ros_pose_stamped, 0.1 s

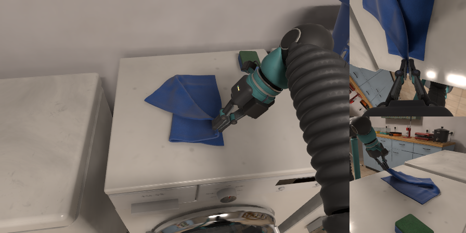R 414 47 71, 8 48 -87, -14 -86 -49, 3. Camera 94 187 462, 67 -7 -74, -11 -99 -1
pose: {position: {x: 0.4141, y: 0.0467, z: 0.0710}, orientation: {x: -0.965, y: 0.078, z: -0.022, w: 0.251}}
gripper: {position: 0.0032}

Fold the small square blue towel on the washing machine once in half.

pose: {position: {x: 0.4129, y: 0.0417, z: 0.0619}, orientation: {x: -0.963, y: 0.074, z: -0.022, w: 0.259}}
gripper: {position: 0.0000}
